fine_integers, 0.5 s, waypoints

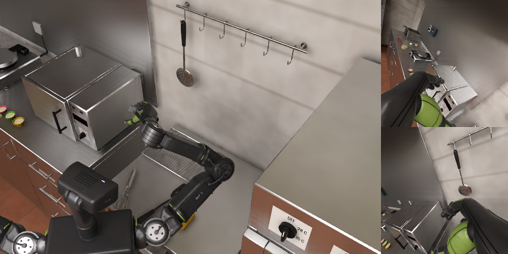R 401 -170 556, 56 64 -53, 79 -59 14, 62, tips 15 7 124, 24 83 126, 6 86 125, -10 40 66, -22 39 60. L 438 317 622, 45 -79 -42, -87 -49 1, 96, tips 15 12 123, 21 -106 124, 4 -106 125, -13 -107 122, -28 -104 102. Camera -743 -270 1561, 72 -7 -69, -12 -99 -2
40143,-16965,55578,-21838,-12047,-13064,6224,1516,741,12444,2392,8292,12553,605,8639,12541,-976,4023,6633,-2150,3861,5988,43793,31702,62225,19571,-11365,12514,9600,1502,1195,12310,2112,-10563,12425,398,-10616,12531,-1257,-10692,12153,-2815,-10436,10223

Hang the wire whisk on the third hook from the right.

41672,-14959,46394,-22860,-9323,-9041,3992,1508,2035,12448,2371,7404,12546,604,7410,12548,-978,4030,6615,-2133,3861,5982,43727,31712,62262,19568,-11358,12523,9600,1501,1195,12310,2112,-10563,12425,398,-10616,12531,-1257,-10692,12153,-2815,-10436,10223
